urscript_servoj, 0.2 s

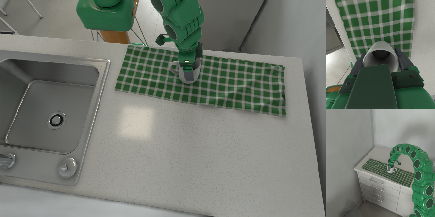R joints 35 10 13 20 -16 20 -42, 514 -468 980, 18 0 -98, -1 -100 0, 82. Camera 491 -854 1564, -9 34 -93, 99 13 -5
servoj([0.6102, 0.1820, 0.2274, 0.3536, -0.2853, 0.3435, -0.7407])
rq_move(34)

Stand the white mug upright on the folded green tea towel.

servoj([0.6130, 0.1826, 0.2276, 0.3563, -0.2873, 0.3399, -0.7400])
rq_move(79)
